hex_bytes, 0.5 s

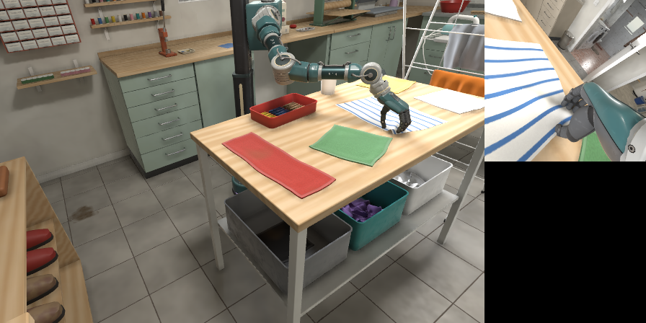R 536 513 999, 2 100 0, 84 -1 -55, 38, tips 13 18 124, 21 70 125, 4 70 125, -12 71 122, -28 72 109. Camera 1379, -3 54 84, 100 6 0

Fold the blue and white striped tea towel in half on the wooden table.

8287D27F58008007FFC687FF8437FE7FF7AC80080079F80180079A8007FE79A800
